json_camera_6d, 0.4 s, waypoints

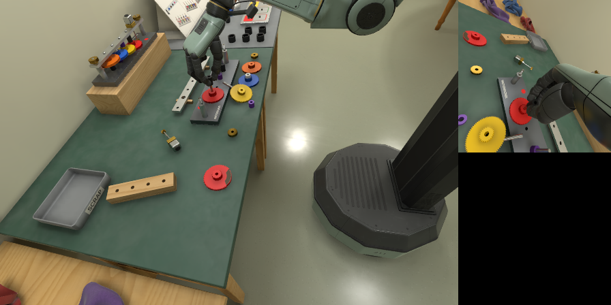R -59 -230 703, 12 61 79, -84 48 -25, 7, tips 20 43 148, 31 69 150, 8 69 149, -14 51 69. Base. Camera 1310, -15 -61 -78
{"arm": {"position": [-0.059, -0.230, 0.703], "rotation": [0.529, 0.632, -0.567, -0.841, 0.482, -0.246], "gripper": 0.007, "thumb": [0.020, 0.043, 0.148], "index": [0.031, 0.069, 0.150], "middle": [0.008, 0.069, 0.149], "ring": [-0.014, 0.051, 0.069]}, "base": [0.000, 0.000, 0.000]}

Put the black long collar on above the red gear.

{"arm": {"position": [-0.059, -0.227, 0.707], "rotation": [0.529, 0.632, -0.567, -0.841, 0.482, -0.247], "gripper": 0.000, "thumb": [0.021, 0.047, 0.147], "index": [0.031, 0.067, 0.149], "middle": [0.008, 0.067, 0.148], "ring": [-0.014, 0.051, 0.070]}, "base": [0.000, 0.000, 0.000]}
